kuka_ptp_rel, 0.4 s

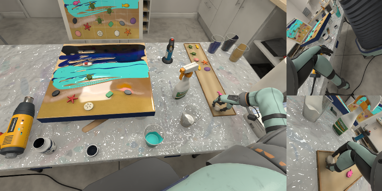R joints -19 36 38 94 105 -89 -38, 257 -542 20, 3 2 -100, 89 45 4, 16, tips 12 19 105, 13 59 105, 6 37 61. L joints -21 68 21 90 139 -99 -53, 270 518 101, -7 -3 -100, -41 91 0, 81, tips 13 16 100, 18 -95 101, 3 -95 102. Torso joints 257. Base. Head -25 50. Camera 116 -32 612, 49 -27 -83, -42 -91 5

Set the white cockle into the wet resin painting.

R: PTP_REL {A1 0.90, A2 1.16, A3 0.23, A4 -2.37, A5 0.85, A6 -0.39, A7 -0.95}
R: GRIP(12.0)
R: SET_middle({middle_x 0.0, middle_y 0.1, middle_z -1.4})
